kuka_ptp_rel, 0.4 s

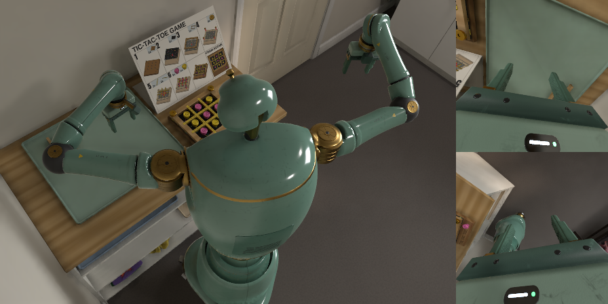R joints 96 82 -58 97 -159 161 -47, 405 -510 294, 1 0 -100, -17 -99 0, 75. L joints 106 77 -90 119 133 -116 -67, 411 366 183, -1 0 -100, -52 85 0, 75. Torso joints 277. Base. Camera -499 257 1386, 50 -17 -85, -23 -97 5

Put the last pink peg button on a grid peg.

L: PTP_REL {A1 -0.23, A2 1.06, A3 0.20, A4 -0.29, A5 -0.09, A6 -0.14, A7 -1.28}
